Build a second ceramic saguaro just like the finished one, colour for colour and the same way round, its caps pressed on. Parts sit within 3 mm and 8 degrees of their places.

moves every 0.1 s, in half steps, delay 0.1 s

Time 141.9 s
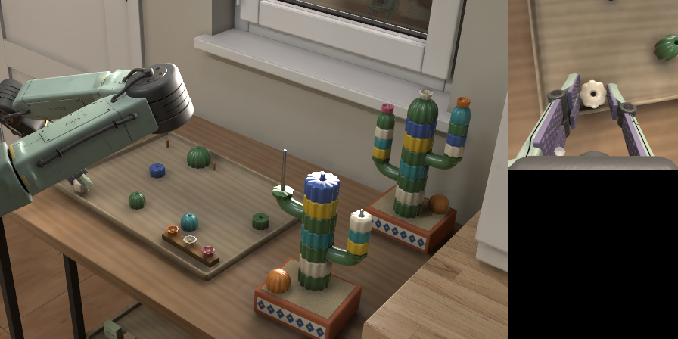C531 R413700580539587531563500422034e466625516

R566434454500512500500
R572436449499514499500
R575440447499514499500
R578440444499514499500
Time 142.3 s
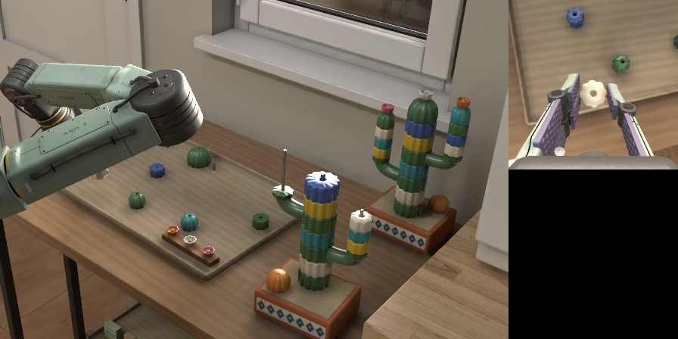C531 R427686570542587528555500417034e471621492

R576444445500514500500
R579444445499514499500e500508392
R579446442499514499500
R579446442499514499500
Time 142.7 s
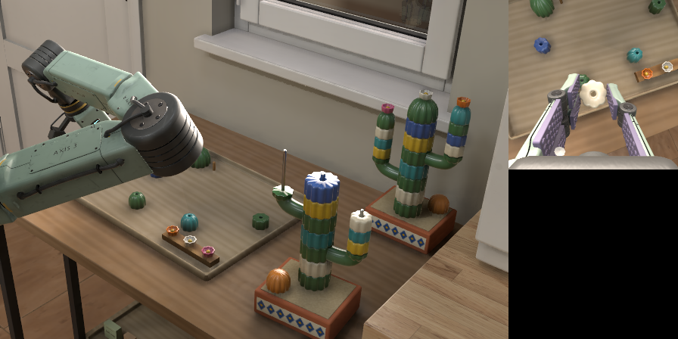C531 R441675559544587524548500412034e471621474

R581446443499514499500
R581446443499514499500
R581450443500514500500
R581450443500514500500
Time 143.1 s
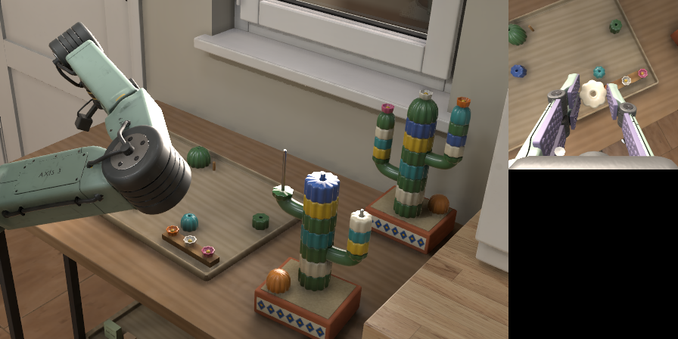C531 R460662545546587519538500408034e466625450

R579450442500514497500
R579450442500514497500e459480438
R579450442499514499500e456472447
R578448444499514499500
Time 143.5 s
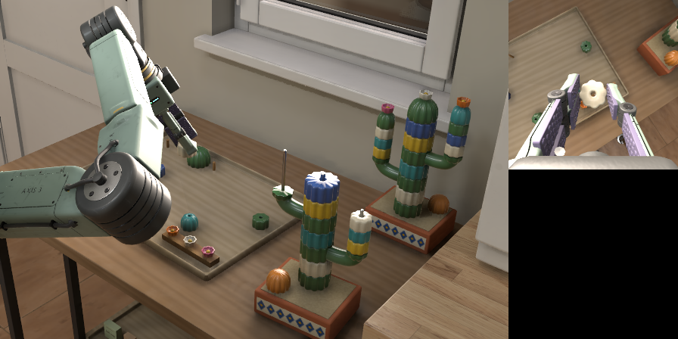C531 R478651533548587514529500404034e459623437

R579448445500514500500
R581448443501514499500
R579450442500512497500
R580450441499512499500
